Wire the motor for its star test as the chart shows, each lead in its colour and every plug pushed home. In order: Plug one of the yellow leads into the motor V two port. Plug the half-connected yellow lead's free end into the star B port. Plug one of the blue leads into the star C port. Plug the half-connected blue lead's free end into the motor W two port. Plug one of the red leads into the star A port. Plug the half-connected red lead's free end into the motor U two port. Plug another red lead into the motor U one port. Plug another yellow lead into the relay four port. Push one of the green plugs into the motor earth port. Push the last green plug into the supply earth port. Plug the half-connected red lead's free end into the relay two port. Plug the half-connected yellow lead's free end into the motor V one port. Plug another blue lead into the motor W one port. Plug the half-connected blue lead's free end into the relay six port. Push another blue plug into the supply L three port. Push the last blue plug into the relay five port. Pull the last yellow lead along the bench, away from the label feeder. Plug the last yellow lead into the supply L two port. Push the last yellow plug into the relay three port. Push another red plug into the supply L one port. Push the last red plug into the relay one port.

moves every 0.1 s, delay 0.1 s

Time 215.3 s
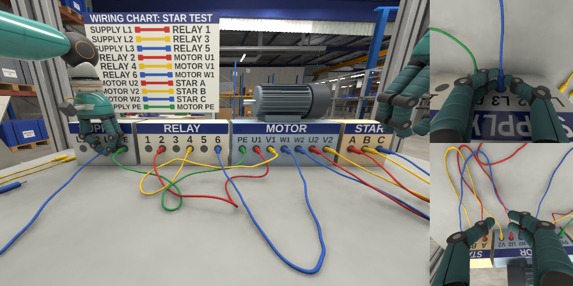C514 R576508310500598522400500500022t500480646i512519647m488519647e630455247 L421528351501600509400500505006t500512644i512490646m488488646e389471279 E500515

hold
L500499503
L500499499t500482492i500514494m500515494e496495497
Lt500494497i500505498m500505498
Lt500501500i500499500m500499500
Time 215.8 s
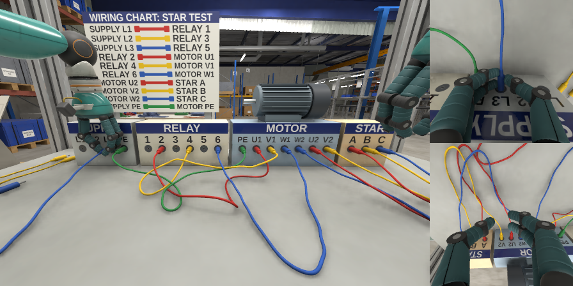C514 R576508310500598522400500500022t500480646i512519647m488519647e630455246 L421528350501599510400500504006t500512644i512490646m488488646e389470277 E500515

Lt500502500i500498500m500498500
Lt500503500i500497500m500497500
L500500500i500497500m500497500
hold
Li500498500
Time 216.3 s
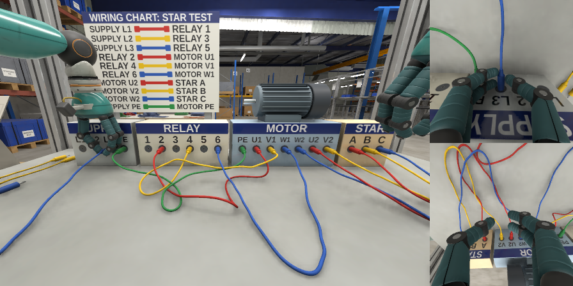C514 R576508310500598522400500500022t500480646i512519647m488519647e630455246 L421528350501599511400500504013t500516645i512486646m488484646e388470277 E500515

L500498499t500501500i500497500m500499500
L500489499t500502501i500497500m500499500
L498480497t500504501i500496500m500498500
L486480488499501500500m500498500
L471486479497502500500
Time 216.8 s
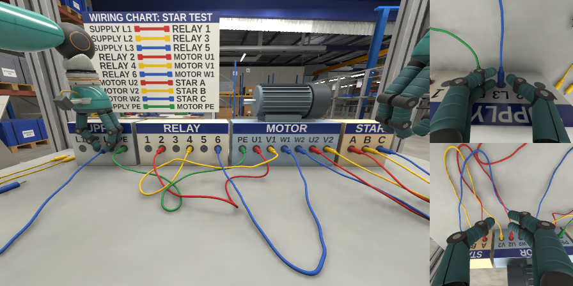C514 R576508310500598522400500500022t500480646i512519647m488519647e630455246 L421524350501599511400500504018t500517645i512483646m488483647e388468277 E500515

L463494474497503500500m500499500
L461501473497503500500
L461506473497503500500
L462508473496504500500
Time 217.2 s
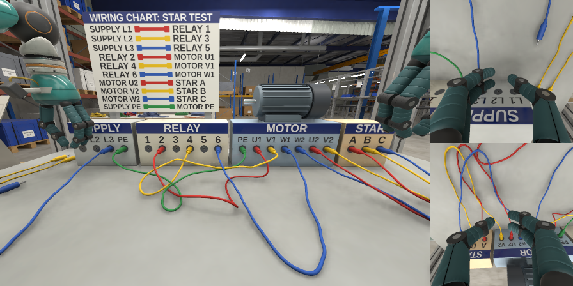C514 R576508310500598522400500500022t500480646i512519647m488519647e630455246 L407520339501600507400500508022t500520646i512481646m488481647e378465267 E500515

L462510473496504501500e482494474
L464513475497503501500e484494475
L472514481498502500500
L483513487
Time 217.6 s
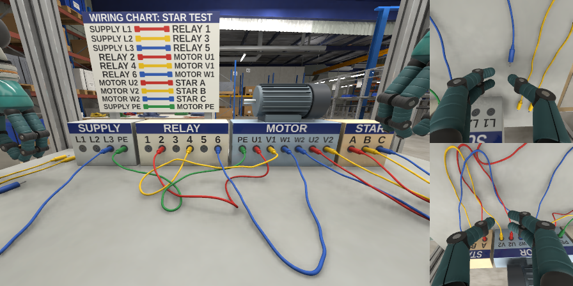C514 R576508310500598522400500500022t500480646i512519647m488519647e630455246 L391524328500600502401500513022t500520646i512481646m488481647e369463255 E500515

L492506495
hold
hold
hold
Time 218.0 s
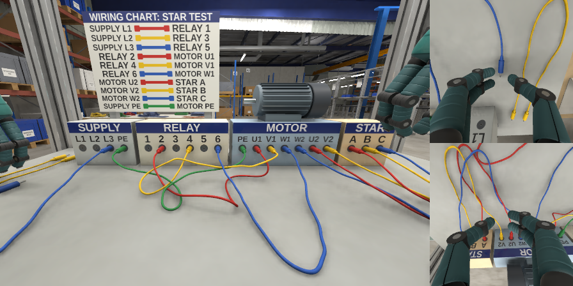C514 R576507310500598522400500500022t500480646i512519647m488519647e630455246 L386528324501600501401500514022t500520646i512481646m488481647e367463252 E500515

hold
L500506498499501501500
L499512497
L499516496499501500500
L499516496500501500500
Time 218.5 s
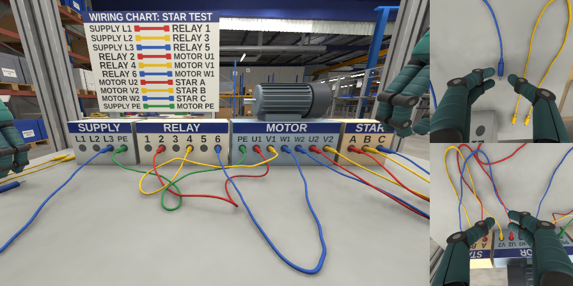C514 R576507310500598522400500500022t500480646i512519647m488519647e630455246 L386531323500600500401500515022t500520646i512481646m488481647e367463252 E500515

L500517497500501500500
L500516498500501500500
L500513499
L499508499
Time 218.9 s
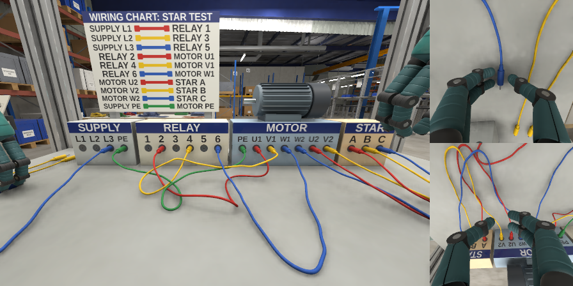C514 R576507310500598522400500500022t500480646i512519647m488519647e630455246 L386538322500600500401500517022t500520646i512481646m488481647e367466252 E500515

hold
L500502500
L500502500t500501500
hold
L500502500499500500500t500496500i500503500m500504500
Li500504500
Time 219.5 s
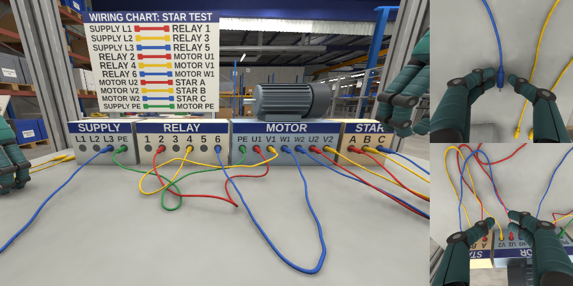C514 R576508310500598522400500500022t500480646i512519647m488519647e630455247 L386539322500600500401500517022t500520645i512481646m488481646e367467252 E500515

Li500504500m500504500
Lt500495500i500504500m500504500
Li500504500m500504500
Lt500495500i500504500m500504500
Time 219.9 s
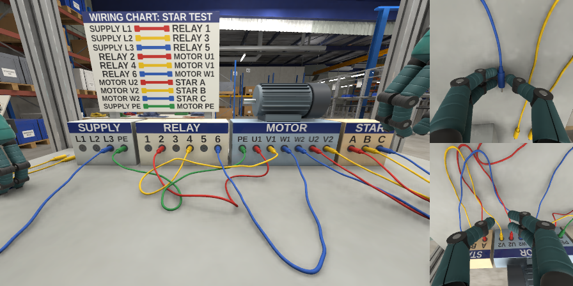C514 R576508310500598522400500500022t500480646i512519647m488519647e630455247 L386539322500600500401500517013t500515645i512486646m488486646e367467252 E500515

Lt500495500i500505500m500504500
Lt500501500i500499500m500505500
Lt500497499i500502499m500502499
Lt500493497i500505498m500504498
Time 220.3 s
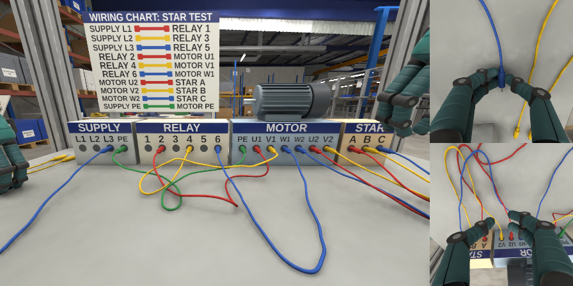C514 R576508310500598522400500500022t500480646i512519647m488519647e630455247 L386539322499600500401499517010t500514646i512487647m488489647e367467252 E500515

Lt500488495i500509497m500506497
L500501499
L500496499m500507497
L500488500i500508497
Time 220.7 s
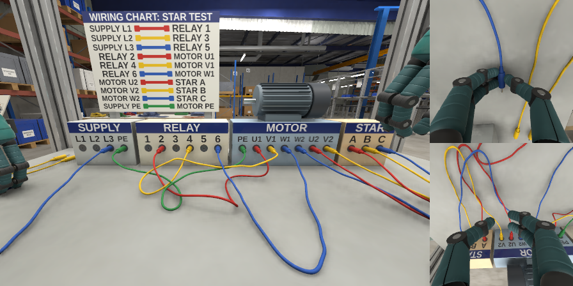C514 R576507310500598522400500500022t500480646i512519647m488519647e630455246 L386539322500600499401500517007t500513645i512488646m488489646e367467252 E500515

L500476501t500492497i500507498m500506498
L502469501t500493498i500506498m500504499
L513470503
L526476506500499500500t500493497m500505498
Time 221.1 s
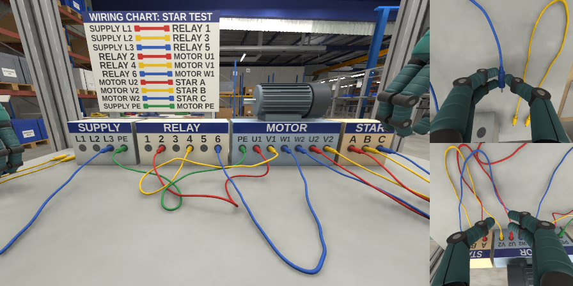C514 R576507310500598522400500500022t500480646i512519647m488519647e630455246 L387528322500600500401500517008t500513645i512488647m488489646e367464251 E500515

L540482509501498500500e510495516
L549487511501498500500
L553491512500498500500
L555494512500497500500
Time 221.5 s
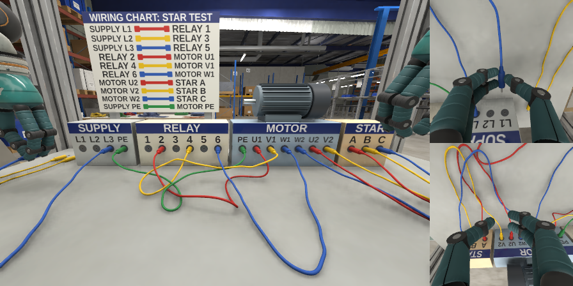C514 R576508310500598522400500500022t500480646i512519647m488519647e630455246 L404522326500600501401500514008t500513645i512488647m488489646e371462258 E500515

L556494512501497500500
L556496512501498499500
L555497512501498499500e529502529
L554499512501497500500e532501528
